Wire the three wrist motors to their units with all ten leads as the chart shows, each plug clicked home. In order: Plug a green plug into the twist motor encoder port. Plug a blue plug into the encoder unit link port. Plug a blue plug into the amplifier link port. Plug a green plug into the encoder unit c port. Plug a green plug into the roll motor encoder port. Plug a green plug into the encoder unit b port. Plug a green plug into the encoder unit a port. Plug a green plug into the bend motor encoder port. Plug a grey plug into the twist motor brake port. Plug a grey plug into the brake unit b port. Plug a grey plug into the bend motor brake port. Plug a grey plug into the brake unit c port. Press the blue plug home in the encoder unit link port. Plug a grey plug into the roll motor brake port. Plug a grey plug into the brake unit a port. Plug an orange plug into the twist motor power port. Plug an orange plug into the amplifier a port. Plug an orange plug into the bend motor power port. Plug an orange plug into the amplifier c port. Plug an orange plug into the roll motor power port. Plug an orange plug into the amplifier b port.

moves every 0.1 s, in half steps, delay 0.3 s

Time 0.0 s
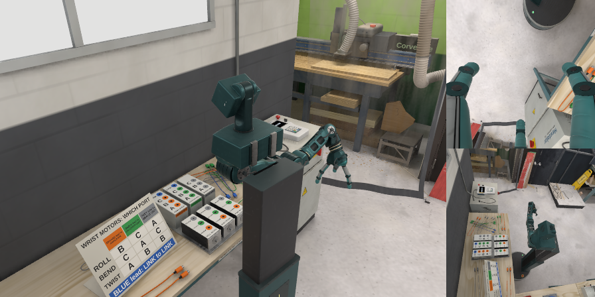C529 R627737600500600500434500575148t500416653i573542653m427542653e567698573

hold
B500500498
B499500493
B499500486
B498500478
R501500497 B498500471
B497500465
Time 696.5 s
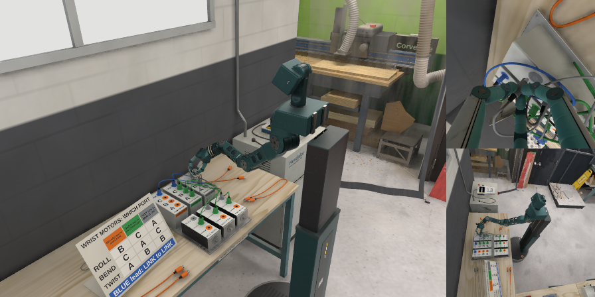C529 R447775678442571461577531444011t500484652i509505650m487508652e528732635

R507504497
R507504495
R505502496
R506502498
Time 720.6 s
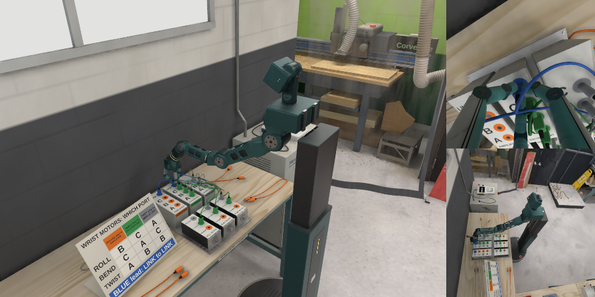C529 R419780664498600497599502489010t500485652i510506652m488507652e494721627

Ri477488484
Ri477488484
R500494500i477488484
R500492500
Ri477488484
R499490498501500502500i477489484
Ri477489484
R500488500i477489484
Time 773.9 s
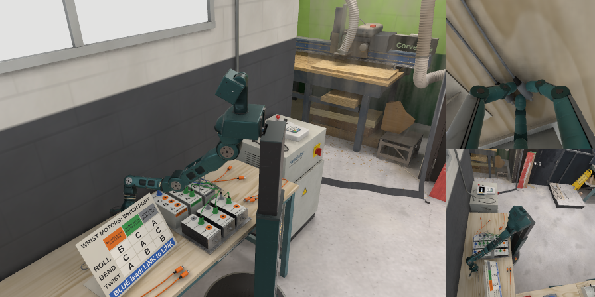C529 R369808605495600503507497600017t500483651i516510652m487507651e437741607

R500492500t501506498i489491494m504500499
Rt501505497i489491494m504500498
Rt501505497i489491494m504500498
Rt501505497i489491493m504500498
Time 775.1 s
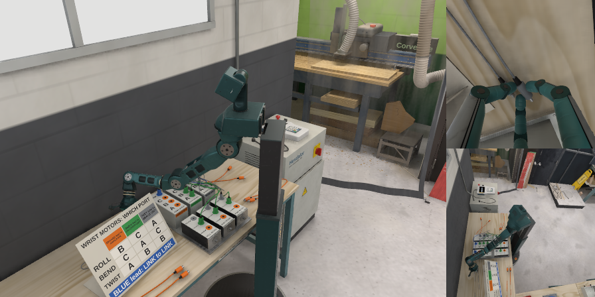C529 R369801605495600503507497600017t500483651i516509652m487507651e437737607

R500458500t501505498i490491494m504502499e498456501
R500458500t501505498i490490494m504502499e500456500
R500456500t501506497i489490493m503502499e500456500
R500456500t501506497i489490493m503502499e500456500
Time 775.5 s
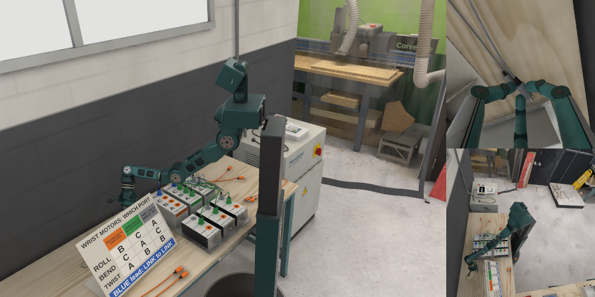C529 R369790604495600503507497600017t500483651i516509652m487507651e437728606

R500458500t501506497i490490493m504502499e500456500
R500456500t501505498i490490494m504502500e500456500
R500458500t501505498i490490494m504502500e500456500
R500464500t501505497i490490494m504502499e500456500
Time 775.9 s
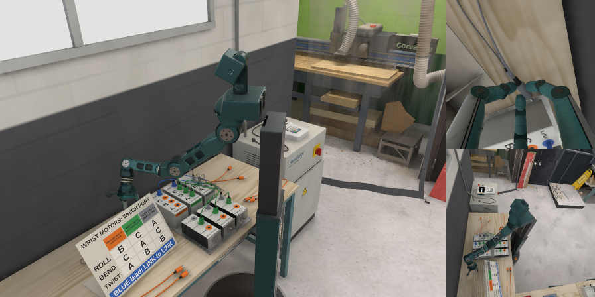C529 R369781604495600503507497600017t500483651i516509652m487508651e437719606

R500478500i490490494m504503499e498464501
Rt501506498i490490494m504503499
Rt501505498i490490494m504503499
Rt501505498i490490494m504503499
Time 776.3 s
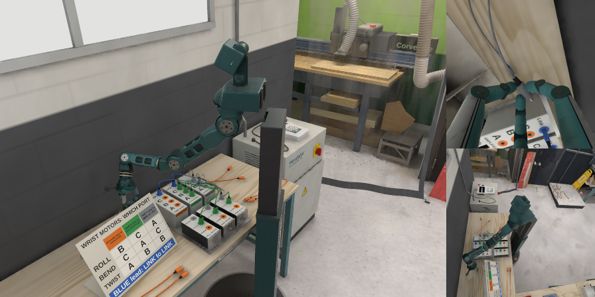C529 R369772604495600503507497600017t500483651i516509652m487508651e437710607

Rt501506497i490489493m504503499
Rt501506497i490489493m504503499
R500496500t501505498i490489494m504503500
R498488501502500504500t501505498i490490494m504503499
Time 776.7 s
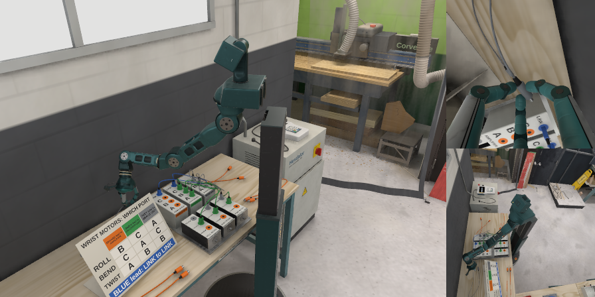C529 R369771604495600503507497600017t500483651i516509652m487508651e437707607

R496480502501500508500t501505498i490490494m504503499
R497472499501500513500t501506498i490489494m504503499
R497462499502500514500t501506497i490489493m504503499
R502456499502500516500t501506497i490489493m504503499
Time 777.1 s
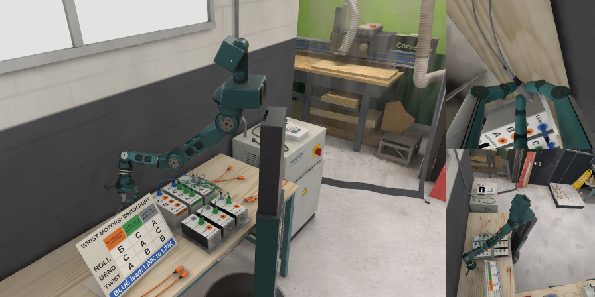C529 R368770605494600504507497600017t500483651i516509652m487508651e437708606

R502454499502500516500t501505497i490489493m504503499
R504456498502500516500i490489494m504503499
R504456498503500518500i491489494m504503499
R506454500505500522500t501506498i491489494m504503500
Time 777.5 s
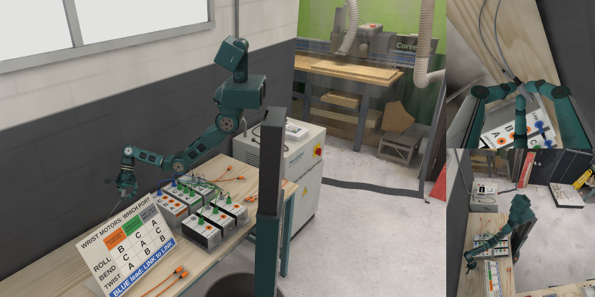C529 R368762604483598505508496600017t500483651i516509651m487508651e442713606

R507452501506500524500t501506498i491489494m504503500
R509448501506500524500t501505498i490489494m504503500
R507446501504500526500t501505498i490489494m504503499
R505446502505500528500t501505498i490489494m504503499
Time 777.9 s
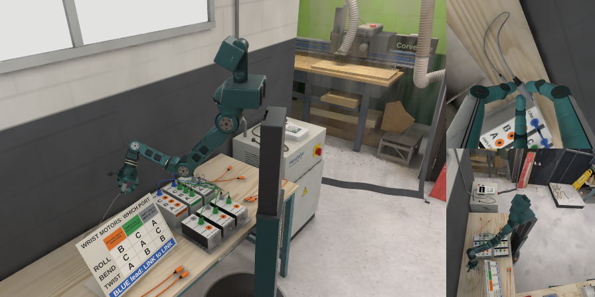C529 R369752604468594508508495600017t500483651i516509651m487508651e448718604

R505448502507500527500t501505498i490489494m504503499
R504448500507502527500i490489494m504503499
R503446501505502528500t501506497i490489493m504503499
R503446501506500530500t501506497i490489493m504503499
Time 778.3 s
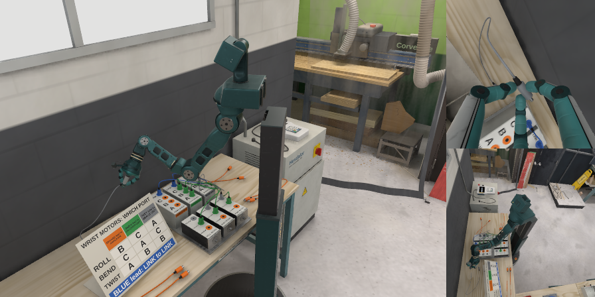C529 R370740605450586511509493599017t500483651i516509652m487508651e454723604

R503448501508500529500t501506497i490489493m504503499
R501446502508500529500t501505498i491489494m504503499
R502444499507500527500t501505498i491489494m504503499
R503442501507500527500t501505498i491489494m504503499
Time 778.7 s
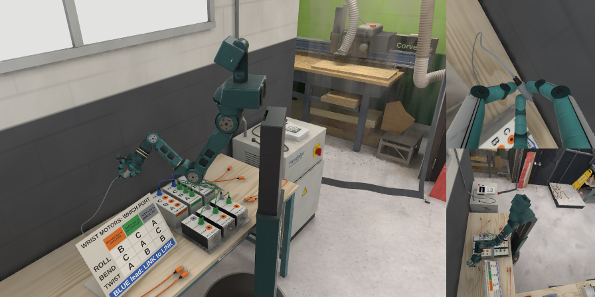C529 R370729605433573515512491599017t500483651i516509651m487508651e459726603

R503442501507500527500i491489494m504503499
R504442500508500529500t501505497i491489494m504503499
R504442498506502530500t501505497i491489494m504503499
R504442498508500529500i491489494m504503499
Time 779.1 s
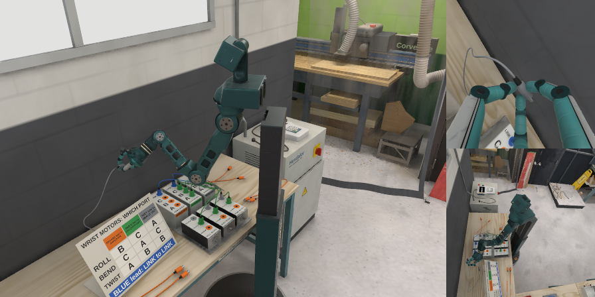C529 R370716605420557518514488598017t500483651i516509651m487508651e463728602

R502440499508500529500t501505498i491489494m504503499
R500438500508500529500t501505498i491489494m504503499
R498438501507500527500t501505498i491489494m504503499
R501438502507500527500t501505498i491489494m504503500
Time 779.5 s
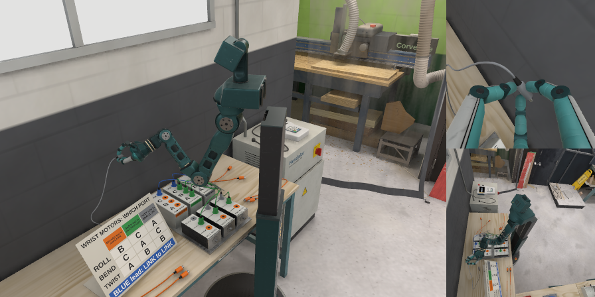C529 R370703605410538521517486598017t500483651i516509651m487508650e466730601

R502436504508502529500t501505498i491489494m504503500
R501436502510502528500t501505498i490489494m504503499
R501436502510502528500t501505498i490489494m504503499
R503438501508502529500t501505498i490489494m504503499
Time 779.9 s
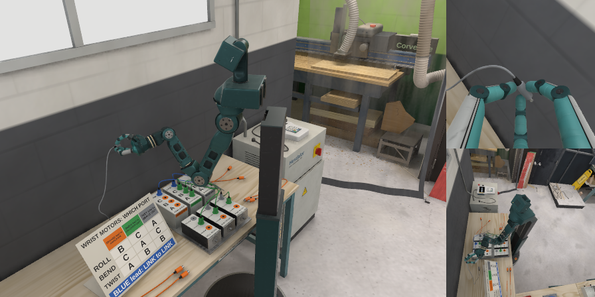C529 R370689606404518523520485597017t500483651i516509651m487508651e466730601

R503444503507502527500t501505498i490489494m504503499
R503458503506502519500t501505498i490489494m504503499
R503474501505502511500t501505498i490489494m504503499
R502488499502502506500t501505498i490489494m504503499
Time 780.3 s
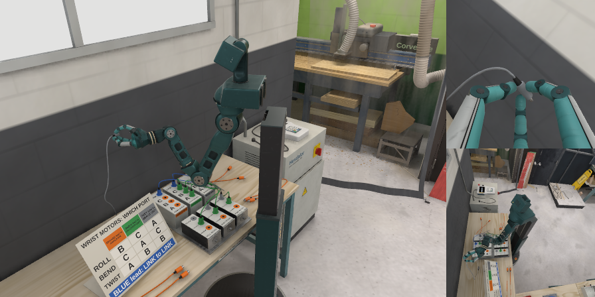C529 R370675606403496525525484595017t500483651i516509651m487508651e466730601

Rt501505498i490489494m504503499
Rt501505498i490489494m504503499
Rt501505498i490489494m504503499
Rt501505498i490489494m504503500
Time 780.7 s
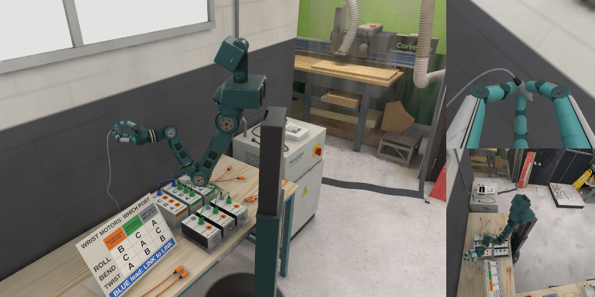C529 R371670606404488526528483595017t500483651i516509652m487508651e466730601

Rt501505498i490489494m504503500
Rt501505498i490489494m504503499
Rt501505498i490489494m505503499
Rt501505498i490489494m505503499
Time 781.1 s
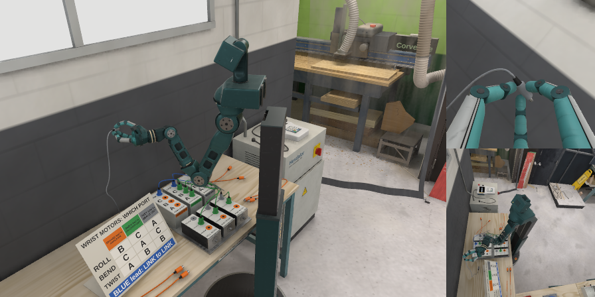C529 R371670606404488526528483595017t500483651i516509652m486508651e466730600

Rt501505498i490489494m504503499
Rt501505498i490489494m504503499
Rt501505498i490489494m504503499
Rt501505498i490489494m505503499
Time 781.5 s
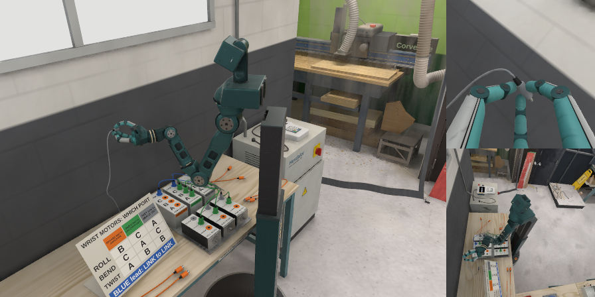C529 R371670606404488526528483595017t500483651i516509652m487508651e466730600

Rt501505498i490489494m505503499
Rt501505498i490489494m505503499
Rt501505498i490489494m504503499
Rt501505498i490489494m504503499
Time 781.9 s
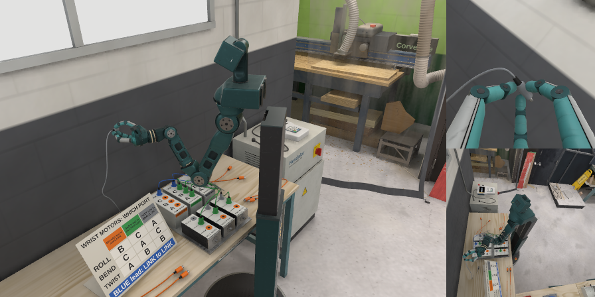C529 R371670606404488526528483595017t500483651i516509652m487508651e466730600

Rt501505498i490489494m504503499
R500498500t501505498i490489494m505503499
R500488500502500504500t501505498i490489494m505503499
R498476501501500508500t501505498i490489494m505503499
R499462503503498512500t501505498i490489494m504503499
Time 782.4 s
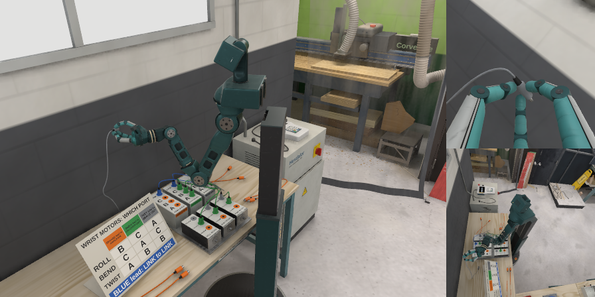C529 R371670606404488526528483595017t500483651i516509652m487508651e466730600

R499452503504498514500t501505498i490489494m504503499
R501448502504500514500t501505498i490489494m504503499
R503446501504500514500t501505498i490489494m505503499
R503446501504500516500i490489493m505503499
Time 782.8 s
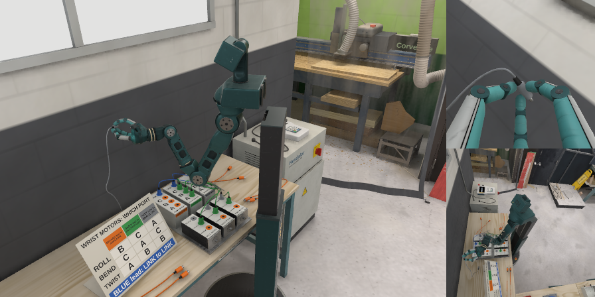C529 R371666606405483525528484595017t500483651i516509652m487508651e464729601

R503446501504500516500i490489493m505503499
R503446501504500514500i490489493m504503499
R503444501504500514500i491490494m504503499
R503446501502500514500i491490494m504503499
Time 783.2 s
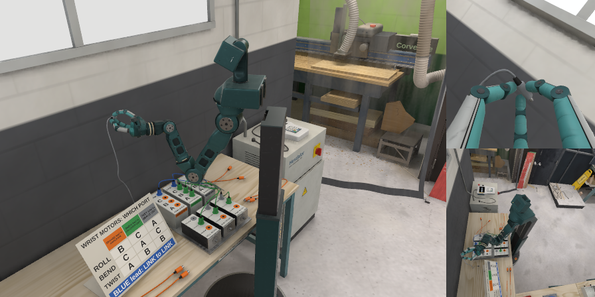C529 R371654607407473524529484594017t500483651i516509652m487508651e459726603

R503448501503500512500i491490494m505503499
R504448500502500510500i491489494m505503499
R505446502502500510500i491489494m505503499
R504444505501500508500t501505497i491489494m504503499
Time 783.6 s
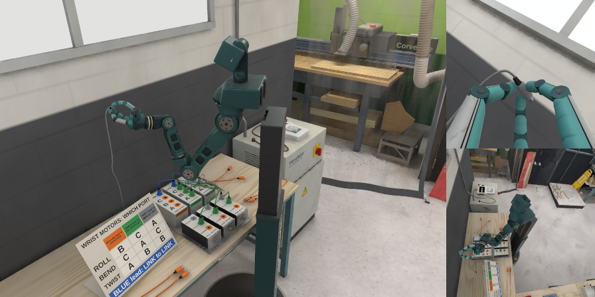C529 R372642607410463524531485594017t500483651i516509652m487508651e453722604

R502444506503498507500t501505497i491489494m504503499
R500446504502498506500t501505498i491490494m504503499
R500446504500500504500t501505498i491490494m505503499
R502446506t501505498i491489494m505503499
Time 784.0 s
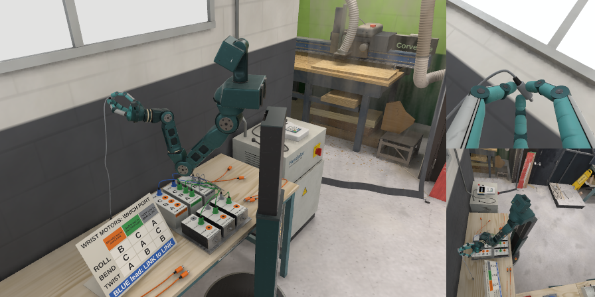C529 R373631607413456523532486594017t500483651i516509652m487508651e446717606

R505446507501500502500t501505498i491489494m505503499
R505444507t501505498i491489494m505503499
R506444508500500500500t501505498i491489494m505503499
R505448511t501505498i491489494m505503499
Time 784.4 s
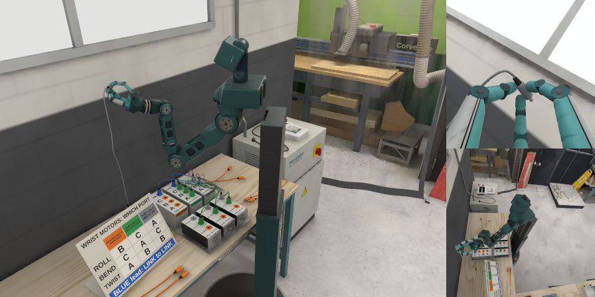C529 R373619608414453522532486594017t500483651i516509652m487508651e439708609

R505448513499500498500t501505498i491489494m505503499
R505446513499502498500t501505498i491489494m505503499
R506446515498502496500t501505498i491489494m505503499
R505448517t501505498i491489494m505503499
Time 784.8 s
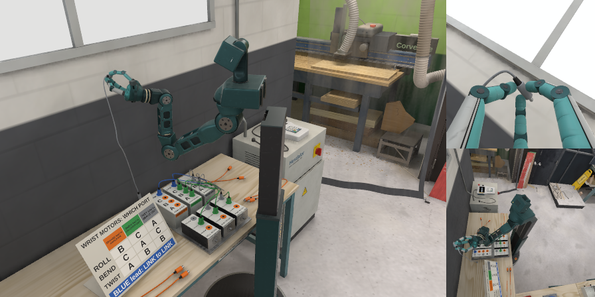C529 R374608610414453522532486594017t500483651i516509652m487508651e432698613

R506448519501500497500t501505498i490489494m505503499
R508450520501502497500t501505498i490489494m505503499
R512450519500502496500t501505498i491489494m505503499
R515450520500502496500t501505498i491489494m505503499
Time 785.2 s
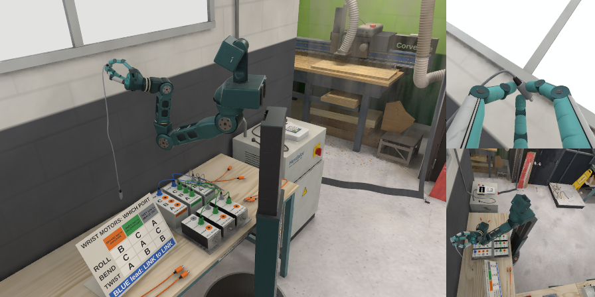C529 R375596613414455523533486594017t500483651i516509652m487508651e426686618

R514452518t501505498i490489494m505503499
R511464515501502497500t501505498i490489494m505503499
R506476508t501505498i490489494m505503499
R503488503t501505498i491489494m505503499
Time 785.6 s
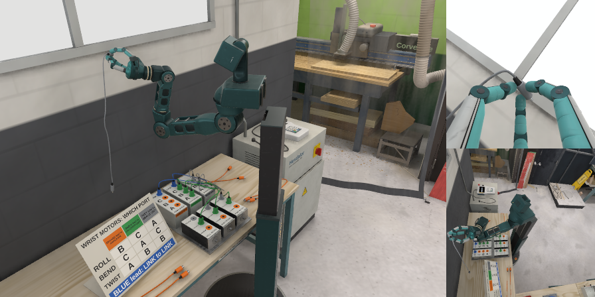C529 R377586618413457524533484593017t500483651i516509652m487508651e424673624

Rt501505498i491489494m505503499
Rt501505498i490489494m505503499
R500500500t501505498i490489494m505503499
Rt501505498i490489494m505503499
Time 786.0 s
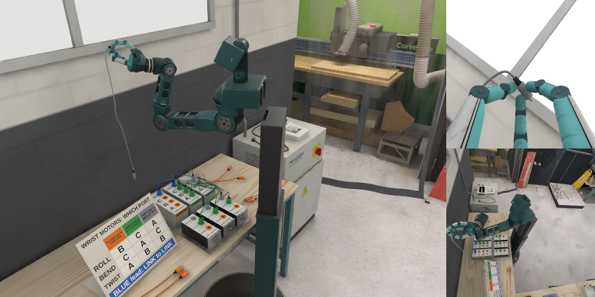C529 R378580620412458524534483593017t500483651i516509652m487508651e424666627

Rt501505498i491489494m505503499
Rt501505498i491489494m505503499
Rt501505498i490489494m505503499
Rt501505498i490489494m505503499
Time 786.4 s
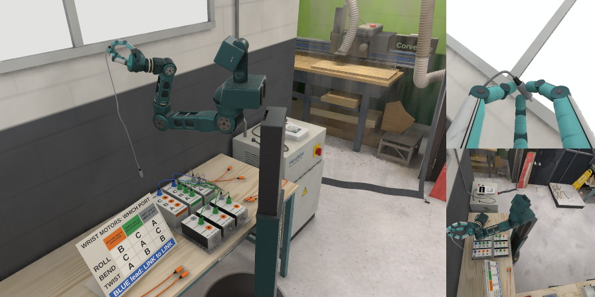C529 R378580620412458524534483593017t500483651i516509652m486508651e424666627

Rt501505498i490489494m505503499
Rt501505498i491489494m505503499
Rt501505498i491489494m505503499
Rt501505498i490489494m505503499
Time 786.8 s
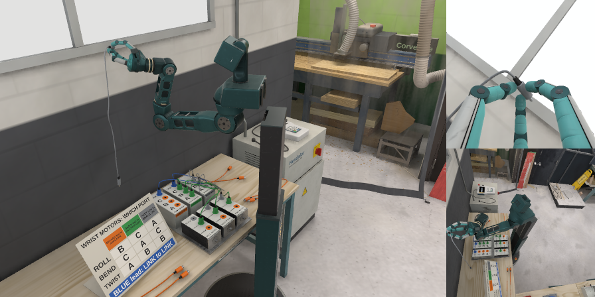C529 R378580620412458524534484593017t500483651i516509652m487508651e424666627

Rt501505498i490489494m505503499
Rt501505498i491489494m505503499
Rt501505498i491489494m505503499
Rt501505498i490489494m505503499
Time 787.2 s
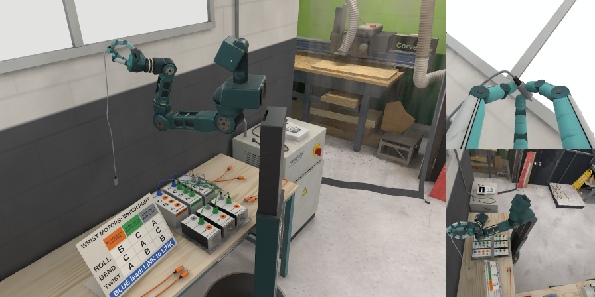C529 R378580620412458524534484593017t500483651i516509652m487508651e424666627

Rt501505498i490489494m505503499
Rt501505498i491489494m505503499
Rt501505498i491489494m505503499
Rt501505498i490489494m505503499
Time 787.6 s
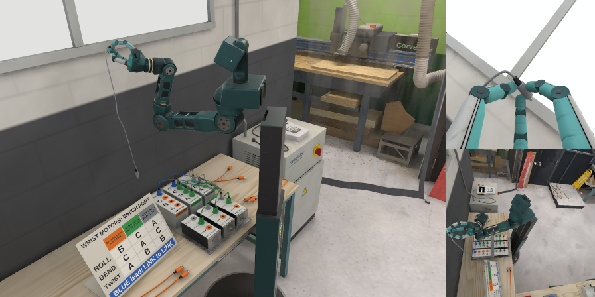C529 R378580620412458524534484593017t500483651i516509652m487508651e424666627

Rt501505498i490489494m505503499
Rt501505498i491489494m505503499
Rt501505498i491489494m505503499
Rt501505498i491489494m505503499
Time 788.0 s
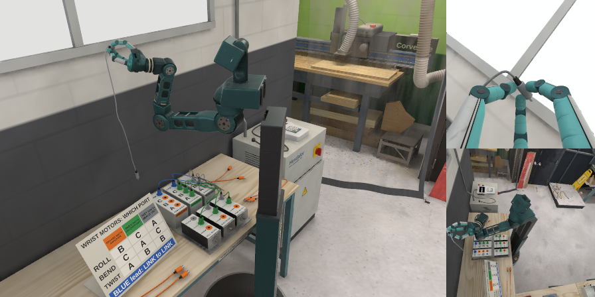C529 R378580620412458524534484593017t500483651i516509652m487508651e424666627

Rt501505498i490489494m505503499
Rt501505498i490489494m505503499
Rt501505498i491489494m505503499
Rt501505498i491489494m505503499
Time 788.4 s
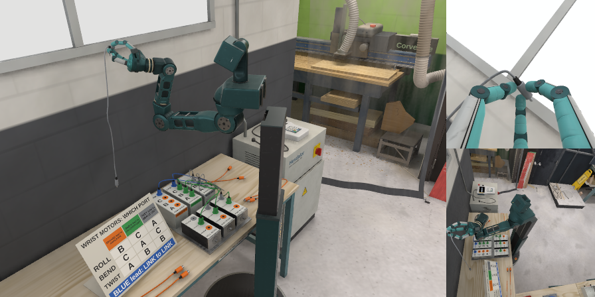C529 R378580620412458524534484593017t500483651i516509652m487508651e424666627

Rt501505498i491489494m505503499
Ri490489493m505503498
Ri490489493m505503498
Rt501505498i491489494m505503499
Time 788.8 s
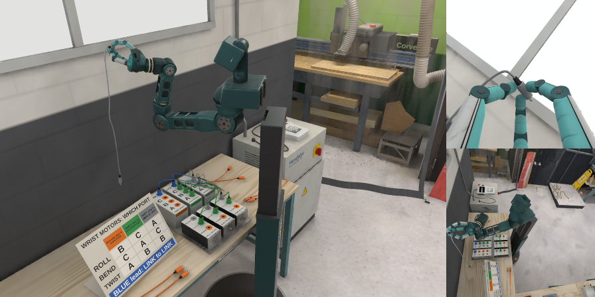C529 R378580620412458524534484593017t500483651i516509652m487508651e424666627

Rt501505497i491490494m505503499
Rt501505497i491490494m505503499
Rt501505498i491490494m505503499
Rt501505498i491490494m505503499
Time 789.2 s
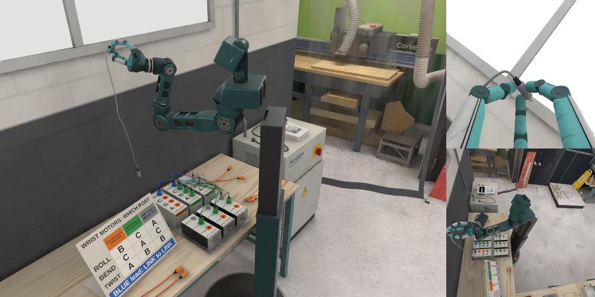C529 R378580620412458524534484593017t500483651i516509652m487508651e424666627

Rt501505498i491490494m505503499
Rt501505498i491490494m505503499
Rt501505498i491490494m505503499
Rt501505498i491490494m505503499
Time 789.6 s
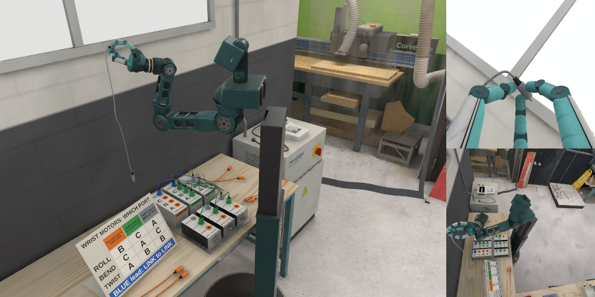C529 R378580620412458524534484593017t500483651i516509652m487508651e424666627

Rt501505498i491489494m505503499
Rt501505498i491489494m505503499
Rt501505498i491490494m505503499
Rt501505498i491490494m505503499
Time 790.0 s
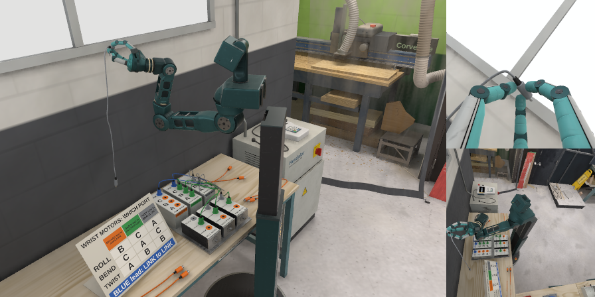C529 R378580620412458524534484593017t500483651i516509652m487508651e424666627

Rt501505498i491489494m505503499
Rt501505498i491489494m505503499
Rt501505498i491489494m505503499
Rt501505498i491490494m505503499
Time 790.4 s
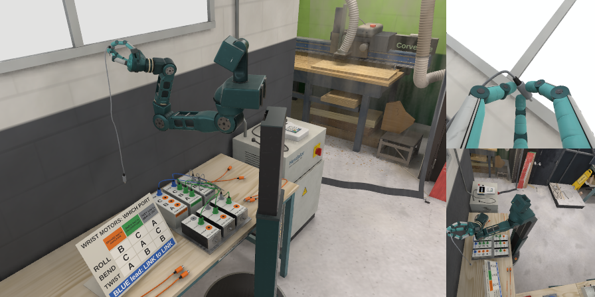C529 R378580620412458524534484593017t500483651i516509652m487508651e424666627

Rt501505498i491490494m505503499
Ri491489494m505503499
Ri491489494m505503499
Ri491489494m505503499
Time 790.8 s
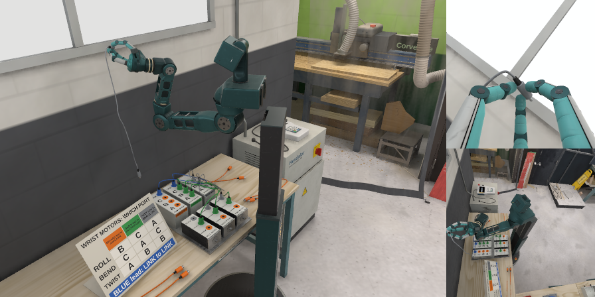C529 R378580620412458524534484593017t500483651i516509652m487508651e424666627

Rt501505497i491489494m505503498
Rt501505497i491489494m505503498
Rt501505498i491490495m505503499
Rt501505498i491489494m504503500
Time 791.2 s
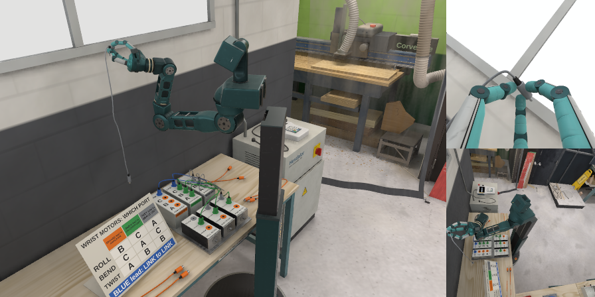C529 R378580620412458524534484593017t500483651i516509652m487508651e424666627

Rt501505498i490489494m504503500
Rt501505498i490489493m504503499
Ri490489494m504503499
Rt501506498i491489494m504503499
